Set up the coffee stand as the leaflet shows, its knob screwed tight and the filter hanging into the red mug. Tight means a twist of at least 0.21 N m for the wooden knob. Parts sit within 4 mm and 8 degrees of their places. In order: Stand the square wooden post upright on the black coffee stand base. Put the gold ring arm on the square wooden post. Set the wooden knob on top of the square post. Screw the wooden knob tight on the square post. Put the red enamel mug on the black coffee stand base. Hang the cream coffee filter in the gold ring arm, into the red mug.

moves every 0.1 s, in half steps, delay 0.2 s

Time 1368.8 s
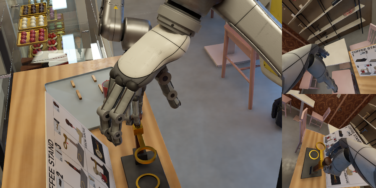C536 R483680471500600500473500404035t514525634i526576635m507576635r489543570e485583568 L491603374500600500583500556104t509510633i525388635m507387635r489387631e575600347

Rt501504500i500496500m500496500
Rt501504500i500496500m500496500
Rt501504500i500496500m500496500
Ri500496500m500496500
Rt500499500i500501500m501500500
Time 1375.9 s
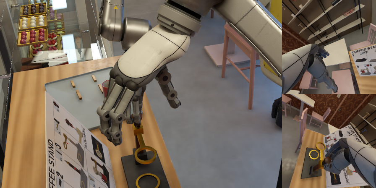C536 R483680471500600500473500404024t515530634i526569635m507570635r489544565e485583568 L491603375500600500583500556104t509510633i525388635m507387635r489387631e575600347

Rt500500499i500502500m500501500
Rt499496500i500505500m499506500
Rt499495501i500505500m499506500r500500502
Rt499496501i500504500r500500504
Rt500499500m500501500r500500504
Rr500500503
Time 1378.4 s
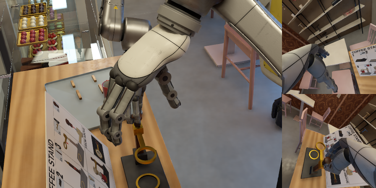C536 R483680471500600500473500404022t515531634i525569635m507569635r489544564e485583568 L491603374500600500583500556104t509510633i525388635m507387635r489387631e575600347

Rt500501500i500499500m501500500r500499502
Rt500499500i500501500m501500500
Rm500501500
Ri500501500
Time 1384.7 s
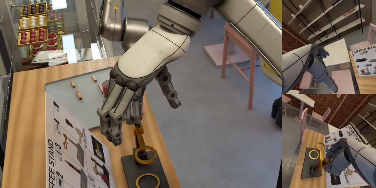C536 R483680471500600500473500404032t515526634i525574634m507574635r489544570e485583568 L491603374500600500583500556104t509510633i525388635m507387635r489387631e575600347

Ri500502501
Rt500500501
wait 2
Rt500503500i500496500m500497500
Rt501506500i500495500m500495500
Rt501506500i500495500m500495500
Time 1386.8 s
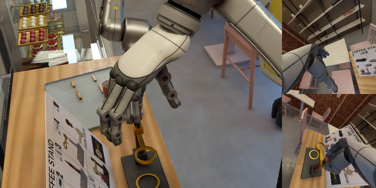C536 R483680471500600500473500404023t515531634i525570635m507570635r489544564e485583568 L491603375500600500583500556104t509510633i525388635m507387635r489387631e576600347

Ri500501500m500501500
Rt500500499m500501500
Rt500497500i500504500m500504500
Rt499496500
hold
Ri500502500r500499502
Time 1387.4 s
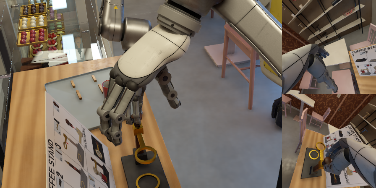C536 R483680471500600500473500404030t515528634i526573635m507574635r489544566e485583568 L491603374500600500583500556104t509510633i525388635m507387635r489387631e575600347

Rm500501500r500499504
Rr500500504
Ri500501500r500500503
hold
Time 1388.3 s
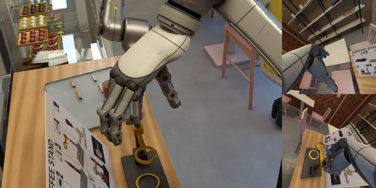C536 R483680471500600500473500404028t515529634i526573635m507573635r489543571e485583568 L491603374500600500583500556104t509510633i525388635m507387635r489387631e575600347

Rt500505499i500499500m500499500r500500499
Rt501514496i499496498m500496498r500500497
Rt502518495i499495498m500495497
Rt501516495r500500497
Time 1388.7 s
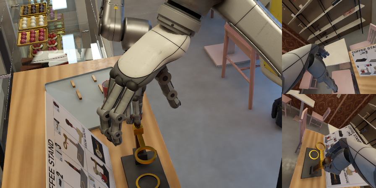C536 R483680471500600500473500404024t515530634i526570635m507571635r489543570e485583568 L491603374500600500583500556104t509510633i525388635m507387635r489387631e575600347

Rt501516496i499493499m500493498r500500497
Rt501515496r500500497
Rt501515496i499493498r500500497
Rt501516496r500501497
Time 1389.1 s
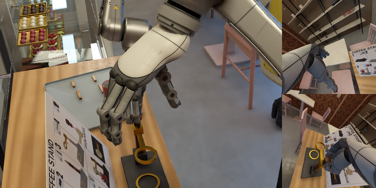C536 R483680471500600500473500404022t516532634i525570635m507570635r489543566e485583568 L491603375500600500583500556104t509510633i525388635m507387635r489387631e575600347

Rt500508498i500497499m500497499r500500499
Rt500501500i500500501m500501500r500500502
Rt500499500i500501500
Rm500501500
Ri500501500m500501500
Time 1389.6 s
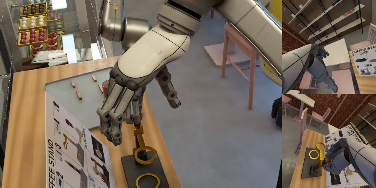C536 R483680471500600500473500404025t515530634i526571635m507571635r489544566e485583568 L491603375500600500583500556104t509510633i525388635m507387635r489387631e575600347

Rt500500499i500502500m500502500
Rt499496499i500505500m500504500
hold
Rm500502500
Rm500501500r500500502
Rt500499501r500500504
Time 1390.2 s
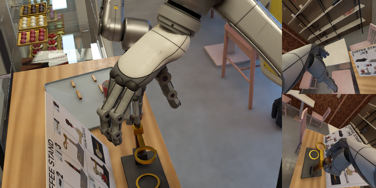C536 R483680471500600500473500404032t515527633i526575635m507575635r489544566e485583568 L491603374500600500583500556104t509510633i525388635m507387635r489387631e575600347

Ri500501500m500501500
Rr500500503
hold
Rt501503500i500497500m500497500
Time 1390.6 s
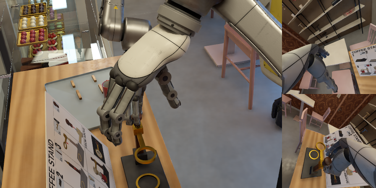C536 R483680471500600500473500404036t514525634i526577635m507577635r489543571e485583568 L491603375500600500583500556104t509510633i525388635m507387635r489387631e575600347

Rt501505500m500496500
Rt501505500i500496500m500496500
Rt501504500i500496500m500496500
Rt501504500i500496500m500496500
Rt500499500i500496500
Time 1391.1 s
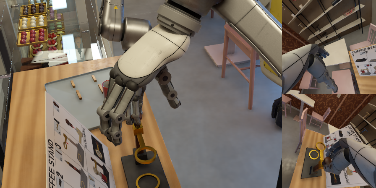C536 R483680471500600500473500404028t515529634i526573635m507572635r489543571e485583568 L491603375500600500583500556104t509510633i525388635m507387635r489387631e575600347

Rt500507498i499499500m500497499r500500499
Rt501516495i499496498m500494497r500500497
Rt502522493i499494497m499492496
Rt502520494i499493498r500500497
Rt501520494i499492498m500491497r500500497
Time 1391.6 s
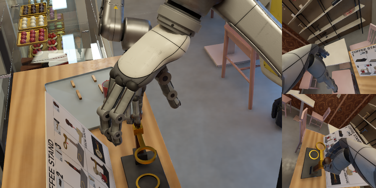C536 R483680471500600500473500404023t515531634i525570635m507570635r489544570e485583568 L491603374500600500583500556104t509510633i525388635m507387635r489387631e575600347

Rt501515496i499494499m500493498r500500497
Rt501515496r500500497
Rt501515496r500501497
Rt500515496r500501497
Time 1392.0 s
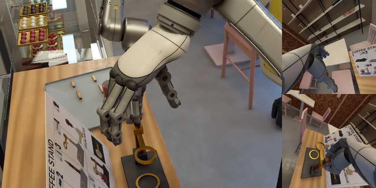C536 R483680471500600500473500404022t516532634i525570635m507570635r489544566e485583568 L491603375500600500583500556104t509510633i525388635m507387635r489387631e575600347

Rt500508498i500497499m500496499r500500499
Rt500501500i500501500m501500500r500499502
Rt500499500m500501500
Ri500501500
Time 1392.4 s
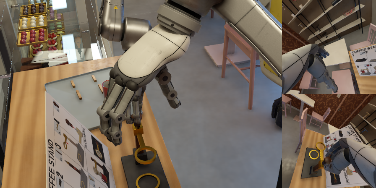C536 R483680471500600500473500404023t515531634i526570635m506570635r489544563e485583568 L491603375500600500583500556104t509510633i525388635m507387635r489387631e575600347

Rt500500499i500501500m500501500
Rt500500499i500502500m500502500
Rt500497500i500504500m500504500
Rt499496500i500503500
hold
Ri500501500m500501500r500500502
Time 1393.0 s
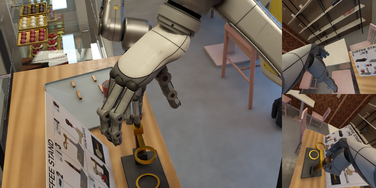C536 R483680471500600500473500404031t515527634i526574635m506575635r489543565e485583568 L491603374500600500583500556104t509510633i525388635m507387635r489387631e575600347

Rm500501500r500500504
Ri500501500r500500505
hold
Ri500501500r500500502
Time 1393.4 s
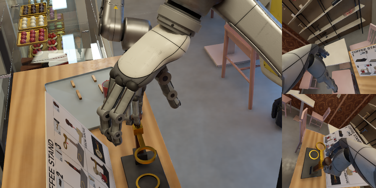C536 R483680471500600500473500404034t514525634i526575635m506576635r489543569e485583568 L491603374500600500583500556104t509510633i525388635m507387635r489387631e575600347

Rt500502500i500498500m500497500r500500501
Rt500503500i500497500m500495500r500500501
hold
Rt500503501i500497501m500495500
Ri500497501
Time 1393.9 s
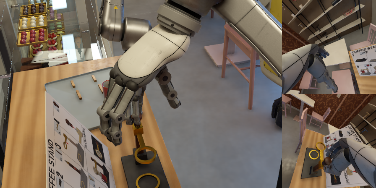C536 R483680471500600500473500404029t515528634i526573635m506572635r489543571e485583568 L491603374500600500583500556104t509510633i525388635m507387635r489387631e575600347

Rt500503500i500496500
Ri500498499
Rt501509498i499497499m500496499r500500498
Rt501511497i499496499m500495498r500500497
Rt501512497i499495499m500494498r500500497
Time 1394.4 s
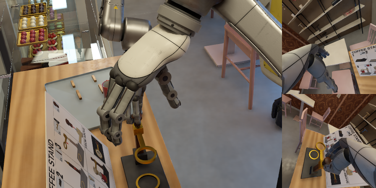C536 R483680471500600500473500404024t515529634i525570635m506570636r489543571e485583568 L491603374500600500583500556104t509510633i525388635m507387635r489387631e575600347

Rt501513496i499494498m500493497r500500497
Rt501512497r500500497
Rt501513497i500494498m500492497r500500497
Rt501513497r500500497
Rt501514497r500501497
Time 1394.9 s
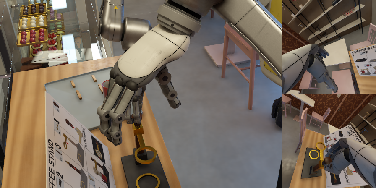C536 R483680471500600500473500404022t515531634i525569635m507569635r489543566e485583568 L491603375500600500583500556104t509510633i525388635m507387635r489387631e575600347

Rt500507499i499497500m500496499r500500499
Rt500500499i499500500m499500500r500500502
Rt500499500i499501500m500501500
hold
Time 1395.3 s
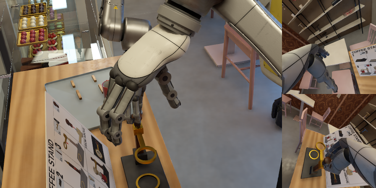C536 R483680471500600500473500404023t515530634i526569635m507569635r489544564e485583568 L491603375500600500583500556104t509510633i525388635m507387635r489387631e575600347

Rt500499500i500501500m500501500
Ri500502500m500501500
Rt499496500i500505500m500505500
Ri500504500
Rt500498500m500504500r500500502
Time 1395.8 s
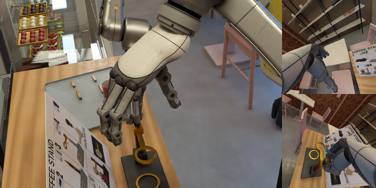C536 R483680471500600500473500404029t515527634i525572635m507572635r489544566e485583568 L491603374500600500583500556104t509510633i525388635m507387635r489387631e575600347

Ri500502500m500502500r500500503
Rr500500504
Rr500500503
Rt500499500r500500502
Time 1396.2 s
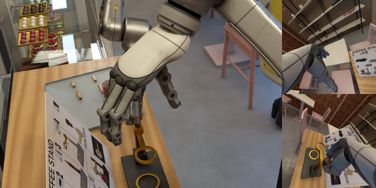C536 R483680471500600500473500404035t514525634i525576635m507576635r489544569e485583568 L491603374500600500583500556104t509510633i525388635m507387635r489387631e575600347

hold
Rt500503500i500498500m500496500r500500501
Rt501505500i500496500m500495500
Rm500495500
Rt501504500i500496500m500495500
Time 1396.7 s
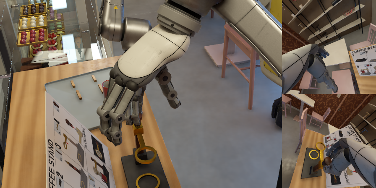C536 R483680471500600500473500404031t515527634i525574635m507573635r489544571e485583568 L491603374500600500583500556104t509510633i525388635m507387635r489387631e575600347

Rt500499500i500496500m500497500
Rt500502499i501500500m500498499
Rt501510498i500497499m500495498r500500498
Rt501512497m500496498r500500497
Rt501510498r500500497
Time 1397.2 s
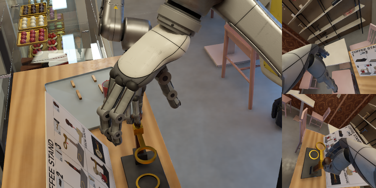C536 R483680471500600500473500404026t515529634i526571635m507570635r489544571e485583568 L491603374500600500583500556104t509510633i525388635m507387635r489387631e575600347

Rt501512497i499496499m500494498r500500497
Rt501514496i499495498m500492497r500500497
Rt501515496i499494499r500500497
Rt501515496m499491497r500500497
Rt500508498i500497499m500496498r500500499
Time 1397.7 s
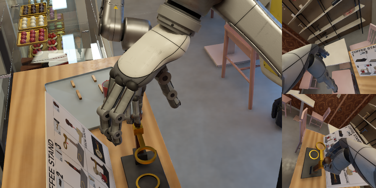C536 R483680471500600500473500404023t515531634i525570635m507570635r489544567e485583568 L491603375500600500583500556104t509510633i525388635m507387635r489387631e575600347

Rt500499500i500500499m500501500r500500502
Ri500501500
Ri500501500m500501500
Rt500499500i500502500m500501500
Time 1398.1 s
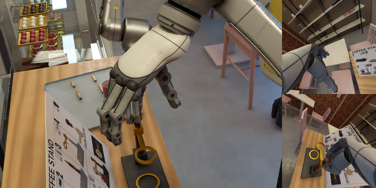C536 R483680471500600500473500404025t515530634i526570634m507570635r489544566e485583568 L491603375500600500583500556104t509510633i525388635m507387635r489387631e575600347

Rm500502500
Rt500497500i500504500m500504500
Ri500502500m500503500
Rm500502500
Ri500501501m500502500r500500502
Rt500499500i500502501m500502500r500500503
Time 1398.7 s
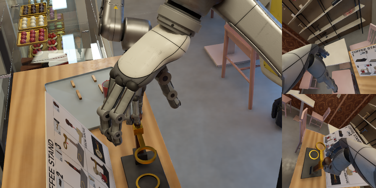C536 R483680471500600500473500404032t515526634i526574634m507575635r489544567e485583568 L491603374500600500583500556104t509510633i525388635m507387635r489387631e575600347

Rr500500503
Ri500501500r500500503
Ri500501500
Rt500503500i500496500m500496500
Rt501504500i500495500m500495500
Ri500495500m500495500
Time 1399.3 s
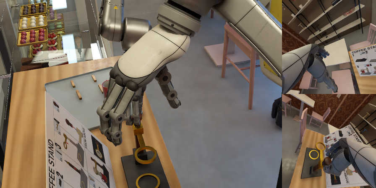C536 R483680471500600500473500404035t514526634i526576635m507576635r489544571e485583568 L491603374500600500583500556104t509510633i525388635m507387635r489387631e575600347

Rt500503501i500496500m500495500
Rt500499500i500499500m500499500
Rt500506499i500497499m500497499r500500499
Rt501515496i499494498m500494497r500500497
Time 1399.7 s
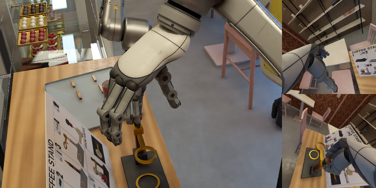C536 R483680471500600500473500404026t515529634i526570635m507571635r489544571e485583568 L491603374500600500583500556104t509510633i525388635m507387635r489387631e575600347

Rt501512497i499495499m500495498
Rt501513496i499494498m500494497r500500497
Rt501514496r500500497
Rt501516496i499491498m499492498r500500497
Rt501516496m499492498r500500497
Rt501517495r500501497
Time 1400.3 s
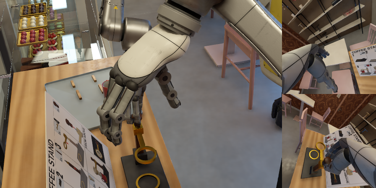C536 R483680471500600500473500404022t515531634i526569635m507570634r489544567e485583568 L491603375500600500583500556104t509510633i525388635m507387635r489387631e575600347

Rt500509498i499496499m500496499r500500499
Rt500500499i500500499m501501500r500500502
Rt500499500i500501500
Ri500501500m500501500
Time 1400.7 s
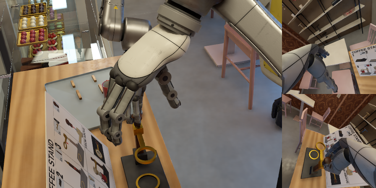C536 R483680471500600500473500404023t515530634i526569635m506569635r489544564e485583568 L491603374500600500583500556104t509510633i525388635m507387635r489387631e575600347

Rt500499500i500501500m500501499
Ri500502500m500502500
Rt500497500i500504500m500505500
Rm500504500
Ri500503500m500503500r500500501
Ri500502500r500499503
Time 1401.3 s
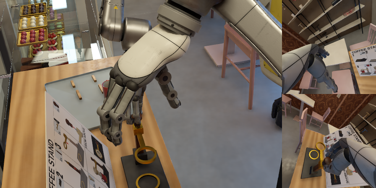C536 R483680471500600500473500404029t515528634i526572635m507573635r489544566e485583568 L491603374500600500583500556104t509510633i525388635m507387635r489387631e575600347

Rt500499500i500502500m500501500r500499504
Rr500500503
Rr500500502
hold
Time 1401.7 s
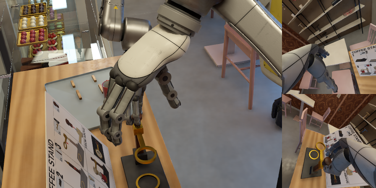C536 R483680471500600500473500404034t514526634i526576635m507576635r489543570e485583568 L491603374500600500583500556104t509510633i525388635m507387635r489387631e575600347

Rt500503500i500497500m500497500r500500501
Rt501504500i500495500m500496500
Rm500496500
Rt500503500i500495500m500496500
Rt500503500m500496500
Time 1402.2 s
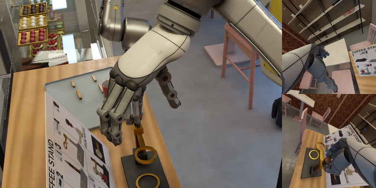C536 R483680471500600500473500404029t515528634i526572635m507573635r489543571e485583568 L491603374500600500583500556104t509510633i525388635m507387635r489387631e575600347

Rt500501500i500499500m499500500
Rt501509498i499496499m500497499r500500498
Rt501518495i498492498m500493497r500500497
Rt502522493i498490497m500490496r500500497
Rt502521493r500500497
Rt502522493i499488496m499489496r500500497
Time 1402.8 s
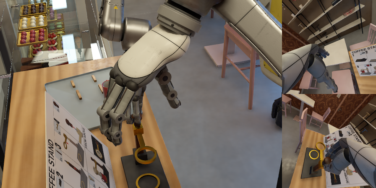C536 R483680471500600500473500404023t515531634i526569635m507570635r489543570e485583568 L491603375500600500583500556104t509510633i525388635m507387635r489387631e575600347

Rt501521494r500500497
Rt501520494i498489497m500490497r500500497
Rt501519494i498490497m500492497r500501497
Rt501517495i498491497r500501497
